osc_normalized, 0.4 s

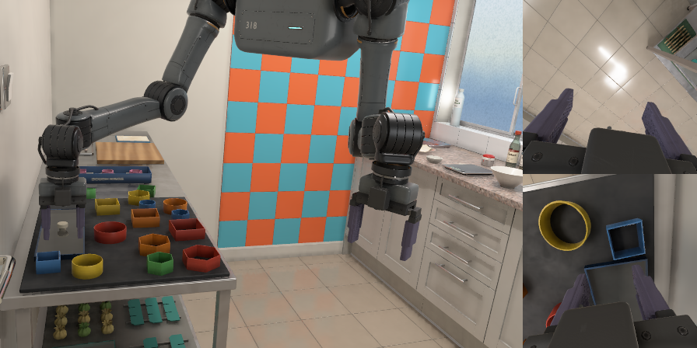R 528 -211 79, 0 0 -100, 85 -52 1, 58. L 274 421 190, 0 0 -100, 0 -100 0, 94. Base. Camera 1080 726 524, -78 -57 -26, -61 79 9

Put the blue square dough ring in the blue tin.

[0.201, 0.063, -0.043, 0.011, -0.004, 0.035, -0.24, 0.000, 0.000, 0.000, 0.000, 0.000, 0.000, -1.00, 0.000, 0.000, 0.000]
